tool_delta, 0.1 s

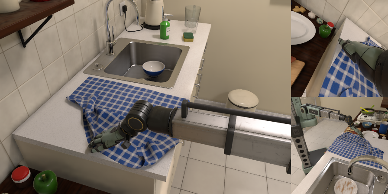R -107 655 536, 7 100 -3, -90 8 44, 29, tips 56 104 74, 27 143 96, 4 153 102, -18 145 97. Camera 1564, 0 60 80, 100 0 0

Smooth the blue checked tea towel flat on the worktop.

R525486497501500496498t500500500i500500500m502496504r500500500
